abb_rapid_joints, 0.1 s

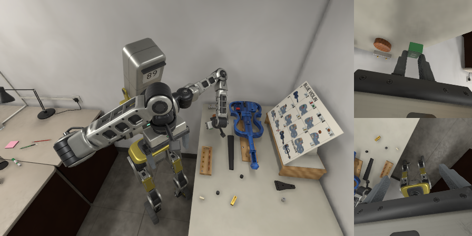R joints 130 18 -86 73 -56 115 -116, 397 -73 495, 0 0 -100, 0 -100 0, 110. L joints 72 101 -119 133 73 -97 19, 56 421 64, -66 22 -72, -32 -95 1, 25. Torso joints 480. Base. Camera 704 -205 931, -65 37 -66, 56 83 -9
T_ROB_R: MoveAbsJ [130.1,18.2,-85.8,72.9,-55.7,115.1,-115.9], vmax, fine, tool0;
T_ROB_R: g_MoveTo 110.0;
T_ROB_L: MoveAbsJ [72.2,101.0,-118.7,133.0,73.2,-96.7,18.9], vmax, fine, tool0;
T_ROB_L: g_MoveTo 24.6;
Set_torso [480.0];
Set_base [0.0,0.0,0.0];

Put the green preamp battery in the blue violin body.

T_ROB_R: MoveAbsJ [130.1,18.3,-85.9,73.2,-55.7,115.0,-115.8], vmax, fine, tool0;
T_ROB_L: MoveAbsJ [70.9,109.1,-111.9,131.5,70.2,-100.0,4.9], vmax, fine, tool0;
T_ROB_L: g_MoveTo 0.0;
Set_torso [481.0];
